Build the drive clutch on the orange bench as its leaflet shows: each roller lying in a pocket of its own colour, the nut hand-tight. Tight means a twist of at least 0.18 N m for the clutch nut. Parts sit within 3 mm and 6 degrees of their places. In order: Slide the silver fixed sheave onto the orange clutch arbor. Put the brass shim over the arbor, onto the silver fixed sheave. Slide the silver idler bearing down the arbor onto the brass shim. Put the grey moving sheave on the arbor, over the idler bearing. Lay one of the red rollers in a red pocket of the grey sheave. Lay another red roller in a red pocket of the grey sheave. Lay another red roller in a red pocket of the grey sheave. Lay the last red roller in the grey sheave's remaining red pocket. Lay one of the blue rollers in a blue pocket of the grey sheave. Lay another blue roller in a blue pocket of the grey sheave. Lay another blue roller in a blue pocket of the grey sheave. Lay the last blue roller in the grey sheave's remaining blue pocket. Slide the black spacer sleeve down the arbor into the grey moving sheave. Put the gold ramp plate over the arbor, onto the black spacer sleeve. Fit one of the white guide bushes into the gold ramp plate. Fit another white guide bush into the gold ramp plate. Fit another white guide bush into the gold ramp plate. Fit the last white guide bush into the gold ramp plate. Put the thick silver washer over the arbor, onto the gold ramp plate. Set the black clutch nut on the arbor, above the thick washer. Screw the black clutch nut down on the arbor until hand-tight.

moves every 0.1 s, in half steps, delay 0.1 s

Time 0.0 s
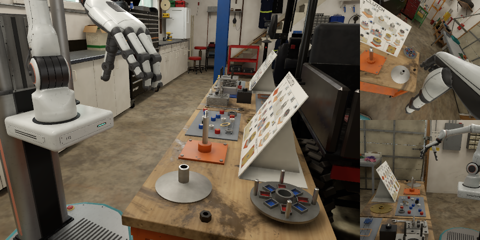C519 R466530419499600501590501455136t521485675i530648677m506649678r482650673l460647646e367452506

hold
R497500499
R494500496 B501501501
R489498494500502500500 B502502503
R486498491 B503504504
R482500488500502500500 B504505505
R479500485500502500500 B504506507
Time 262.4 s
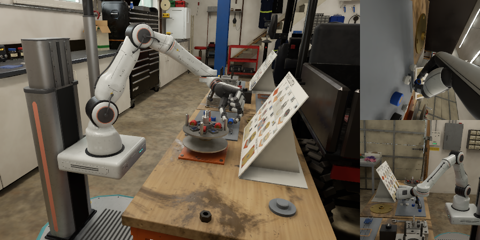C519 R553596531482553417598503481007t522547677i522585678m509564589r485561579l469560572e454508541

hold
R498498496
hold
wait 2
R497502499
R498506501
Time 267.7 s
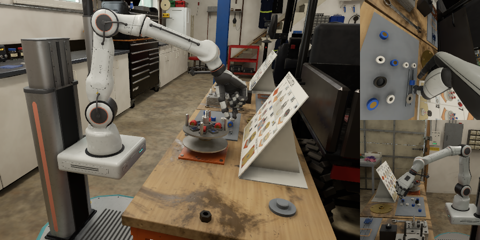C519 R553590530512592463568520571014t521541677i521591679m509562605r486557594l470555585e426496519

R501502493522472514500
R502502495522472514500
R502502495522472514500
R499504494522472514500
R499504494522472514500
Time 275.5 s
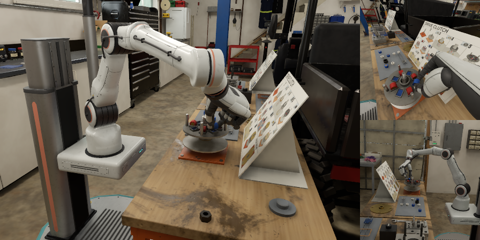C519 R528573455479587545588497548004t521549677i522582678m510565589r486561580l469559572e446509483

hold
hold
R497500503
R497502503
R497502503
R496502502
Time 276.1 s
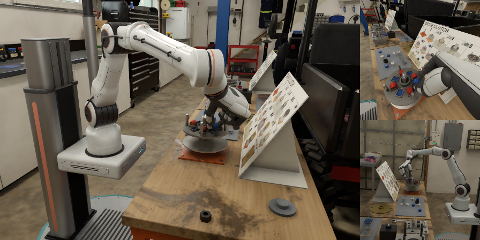C519 R527573455479587545588497548004t522549677i522582678m510565589r486561579l469559572e446509483

R496502502
R499502503
R499502503
R498502501
R498502501t501513496
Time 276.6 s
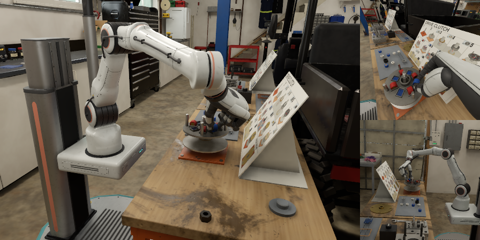C519 R527574455478587545588497548004t522549677i522582678m510565589r486561579l469559572e446509483

R498502501
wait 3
Rt501506498i501494498
Rt500499500i500501500
hold
Rt500499500i500502500
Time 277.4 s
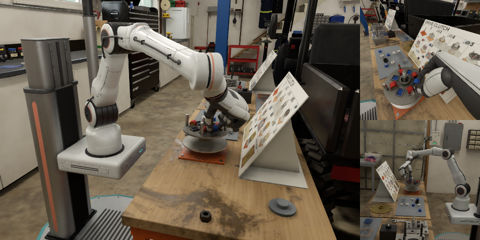C519 R527575455479587545588497548005t522548677i522583679m510565589r486561579l469559572e446509483

Rt500498500
Rt500497500i499503500
Rt500496500i499505500m500501504r500499502l500499502
Rt500498500i499504500m499498509r500497509l501497508
Rm500495509r500498506l501498506
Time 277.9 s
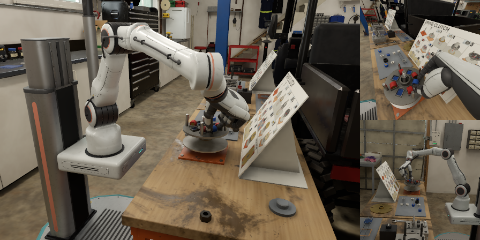C519 R527575455479587545588497548010t521544677i522587679m510565590r486561580l469559572e446509483

Rm499498509r500496506l502497505
Rm500502505r500497505l501498504
Rm499502505
Rr500500503
Rr500501502l500501502
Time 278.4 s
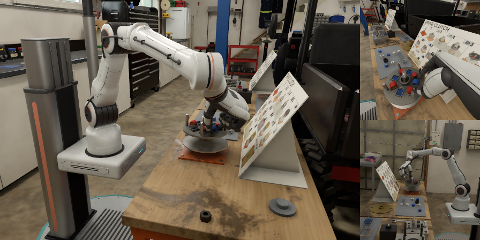C519 R527575455479587545588497548011t521544677i522590679m509563602r486556591l470554582e446509483

Rm500499502r500501502
R499492498i500499499r500501502l500501502
R501482493
R502468490t500501500
R504454489
R503444492
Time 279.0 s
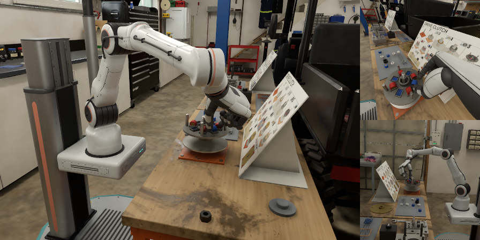C519 R528571454479587545588497548010t521544677i522588678m509562605r486557594l470555584e446509482

R502440495
R501450497
R499466498
R498482501
hold
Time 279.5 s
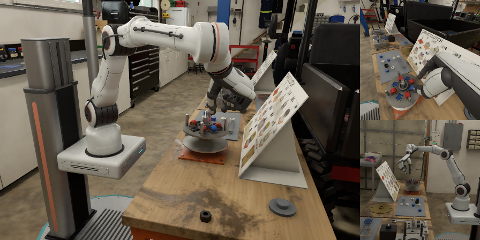C519 R529558452479587545588497548009t521544677i522588678m509562605r486557594l470555584e447510481

hold
R498498505t500499500i500501501
R501498522t500497500i499503501
R504500542i499502500
R508500569500498500500
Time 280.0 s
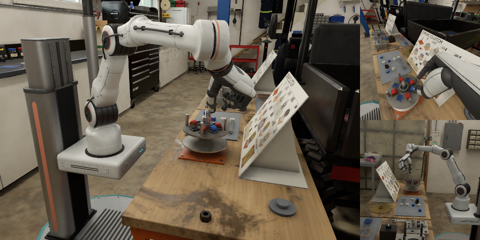C519 R529558454479587545588497548011t521543677i522590679m509562605r486557594l470555584e447510482

R512496587501496502500
R513494595i500501500
R513496595500498500500
R511498596502498499500
R513500595503498501500
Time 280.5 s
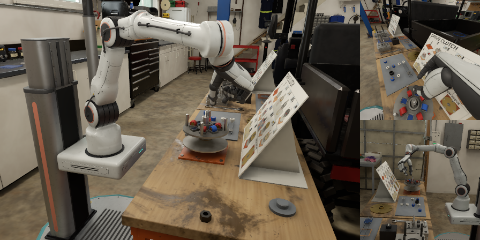C519 R532558476476586545586498550013t521542677i522590678m509562605r486557594l470555584e442504494

R513502595
R512506592502498499500
R505516592502496499500
R503528587
R501536588503498501500
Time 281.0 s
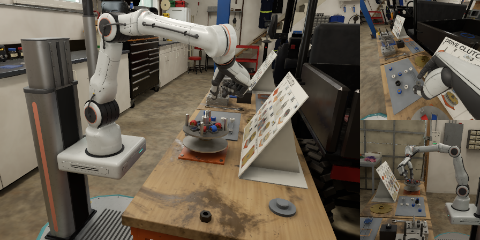C519 R536559499474585545585498553013t521542677i522590678m509562605r486557594l470555584e438500504

R498538587503496501500
R500540586503496501500
R502540585502498499500
R502540585502498499500
R499538584503496501500
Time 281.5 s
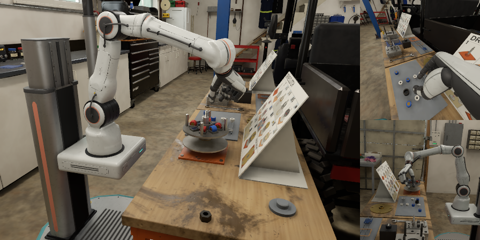C519 R536571526470584545583499556013t521542677i522590678m509562605r486557594l470555584e436499510

R498540582
R500544577504498498500
R499550555504498498500
R499556531
R501548511
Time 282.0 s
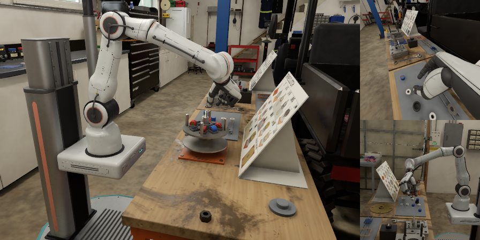C519 R536583547467583546580500559013t521542677i522590678m509562605r486557594l470555584e438499513

R501536502
R499518498
hold
hold
hold
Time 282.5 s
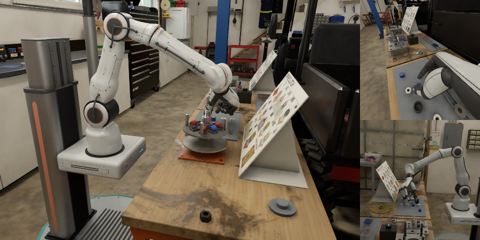C519 R536591548467582546581499559013t521542677i522590678m509562605r486557594l470555584e440500513

hold
hold
R499498498
R498498496
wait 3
R498502501
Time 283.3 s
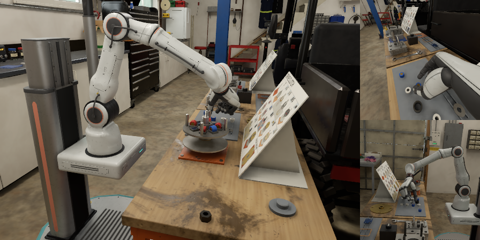C519 R537591548468583546581499559013t521542677i522590678m509562605r486557594l470555584e440500513

R498506501
R497512499
R499514498
R499516498
R497516499
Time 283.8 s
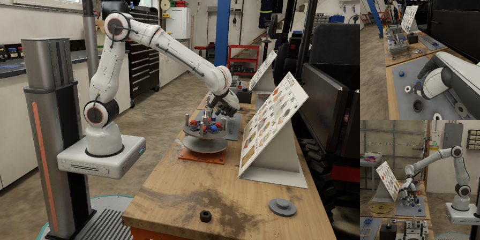C519 R537594548468583546581499559013t521542677i522590678m509562605r486557594l470555584e441500513

R497514499498500501500
R497512499
R500510500
R500506500
R497502499
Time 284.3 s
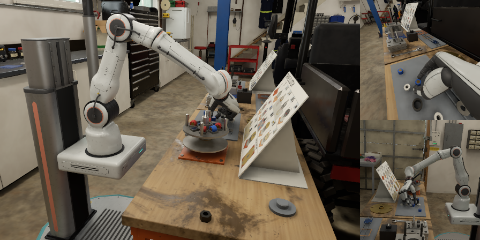C519 R537598548467583546581500559013t521542677i522590678m509562605r486557594l470555584e443500513

hold
hold
hold
Rt500506500i500496500
hold
Ri500495500
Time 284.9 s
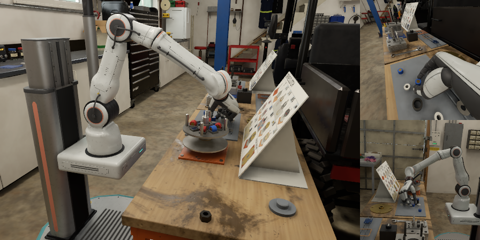C519 R536598548467583545581500559010t522544677i522589678m509562605r486557594l470555584e443500513

Rt500501500i500499500
Rt500505498i501495498m500500499r500500499l500500499
Rt500510497i501490497m500500495r500500496l501500496
Rt500511497i501490497
Rt501506498i501495498m500500495r500500496l501501496
Rt501505499i501496499m500500496r500500496l501501496
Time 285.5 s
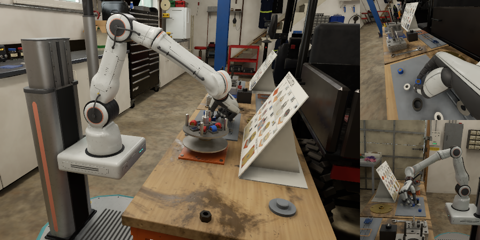C519 R537598548467583545581499559006t521547676i522586678m509562601r486557590l470556581e443500513

Rm500500496r500501496
Rt500505499m500500496r500501496l500501497
Rm500500496r500501497l500501498
hold
Rm500501497r499502498l500501499
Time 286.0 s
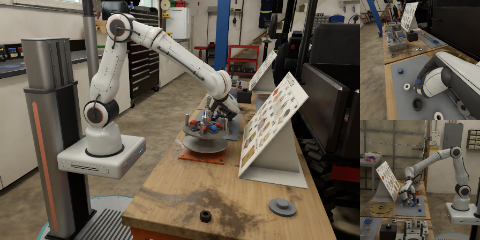C519 R537598548467583545581499559007t522547677i522587678m509562595r486558585l470557576e443500513

hold
R499488498
R497470499
R499460498495502498500
R503462497487504495500
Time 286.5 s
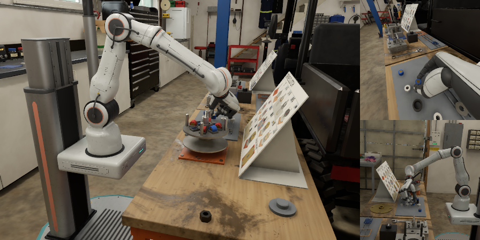C519 R537594548468583545581500559007t521547677i522587678m509563593r485559583l470558575e442500513

R506472495478508495500t501506498i500494498r500501499l500500499
R506486495471512496500t501508498i500493498m500500498r500501498l500500498
R506492495469512495500t502509498i501492498r500501497l500501498
R508494494469512495500t501510497i501491497m500500497
R508496494468512493500t502511497i502489497r500501498l500501499
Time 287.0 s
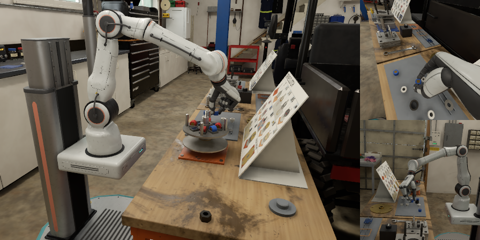C519 R539590546474593527586509550007t522547676i522587678m509563591r486560581l469559573e432497516

R508496494468512493500t501511497m500501499
R508496494468512493500
R508496494468512493500
R508496494468512493500
R508498494466512494500
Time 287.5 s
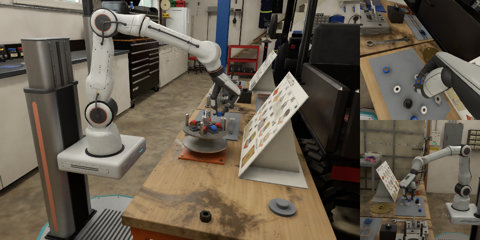C519 R542590543481598502592517535007t522547676i522586678m509564589r486561580l469560572e426496518

R508500494466512494500
R511500495466512494500
R511500495466512494500
R508502494466512494500
R508502494466512494500
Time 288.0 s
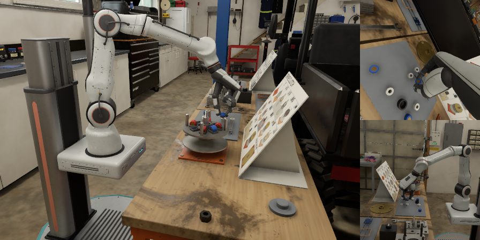C519 R545590541485596475596520518007t522547676i522586678m509564589r486561580l469560572e427497521

R510502493467512495500
R510502493467512495500
R509502491467512495500
R509502491466512494500
R509504491466512494500
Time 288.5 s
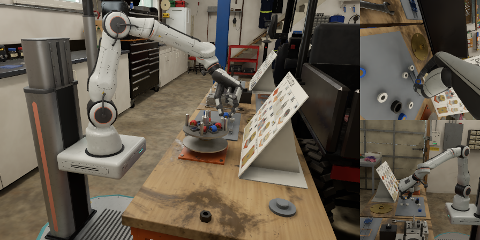C519 R549590538486585450599517500007t522548676i522586678m509564589r486561580l469560572e434498526

R509506491465512496500
R511506490465514496500
R511506490465514496500
R511506490467512495500
R507510492470512496500
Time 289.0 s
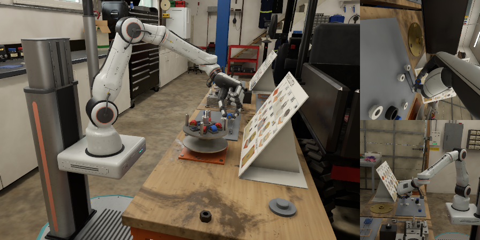C519 R552590535483568428598509484006t522548676i522586678m509564589r486561580l469560572e445503534

R505516491474510497500
R501524493482506499500
R499528494
R498524496
R497512497498500501500t501507498i501492498m500500499
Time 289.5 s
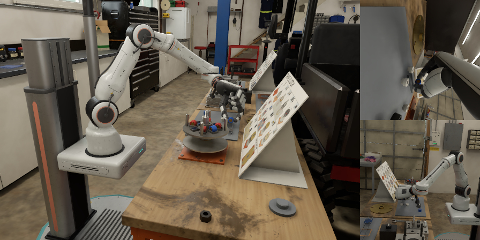C519 R554596533479556420597504477006t522548676i522586678m509564589r486561580l469560572e454508541

Rt501503499i500495499m500499500
Rm500499502r500500501l501499501
Rt500504499
R497500499m500500502r500499502l501499502
R497504499
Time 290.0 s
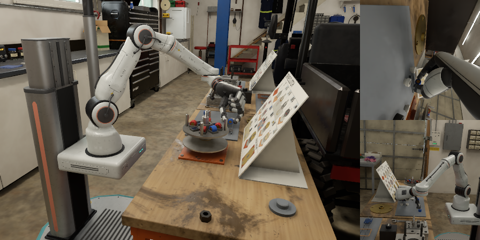C519 R554597533479556420597504478007t522546676i522587678m509563591r486561581l469559573e455509542

R498508501
R500508500
R499506498
R498506496
R497508497
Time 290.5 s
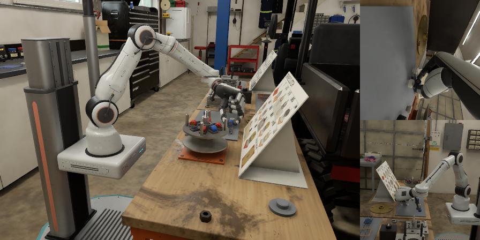C519 R554599533479556420597504477007t522546676i522587678m510563591r486560582l469558574e456510542

R497508499
R497504499501500497500
R497498499500500500500t502505499m500500501
Rt502506499i501494498r500500499
R499498498m499500500r500501499l501500499
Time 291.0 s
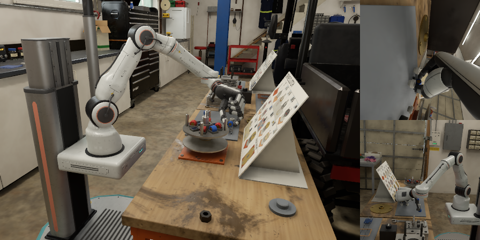C519 R554600533480556420597503478007t521547676i522586678m510563591r486560582l469558574e456510542

Rt501506499i501493498
Rm500501499r499501499
hold
Rt501505499i501495499m500500499r500500499
Rt500502500i500498500m500499500
Rt500499500i500501500r501500500
Rt500499500i500501500
Rt500498500i500502500
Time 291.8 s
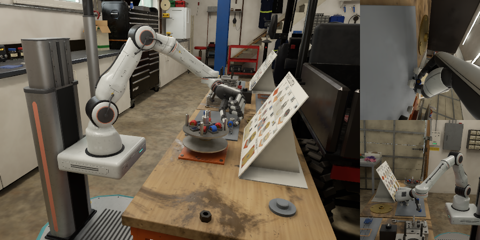C519 R554600533479556419597504477008t522546677i522587678m509563591r486561581l469558573e456510542

Rt500498500i499503500
Rt500497500
Rm499500503r499499502l500499502
Rm499500506r499500505
Rm500499505r499499506l500498507
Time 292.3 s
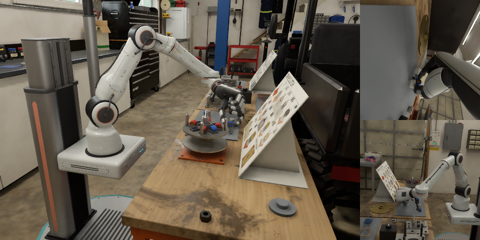C519 R554600533479556419597504478012t521543677i521590678m509563591r487561581l470558573e456510542

R497494499m500496507r500499506l500499505
R497480499m500497506r500499503
R497466499502500499500r500500503l501500502
R497464497507492501500m500501503r500500503l501500502
R496470495513482505500l500500502
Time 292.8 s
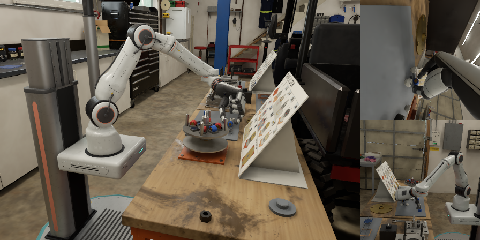C519 R554597533479556419597504478012t521542677i521591678m509559600r486559589l469556580e455509541

R495478494518474509500m500501502r500499502l500500503
R493486494520472510500m500501502r500499502
R493490494520470510500m500501502
R493490494520470510500r500499501l501499501
R493490494522472510500m499501502r500499501
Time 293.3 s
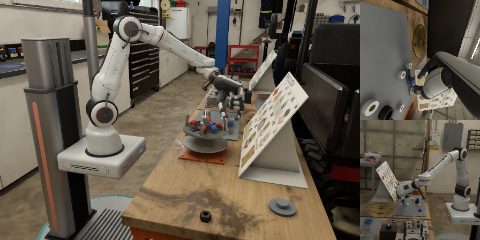C519 R553592532492566425599514502012t521542677i521591678m509560603r486558593l469556584e442501532

R495490494522472510500m499501502
R496490491522470510500
R495490494522472510500m500501501
R495490494523472511500
R497492493523470511500
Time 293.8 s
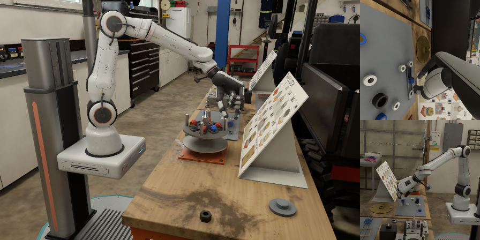C519 R553590531503578438593521532013t521542677i521591678m509561605r486557594l470555585e430497523

R498492490522472510500
R498494490522472510500
R498496492522472510500
R498498492521472512500
R498500492521472512500
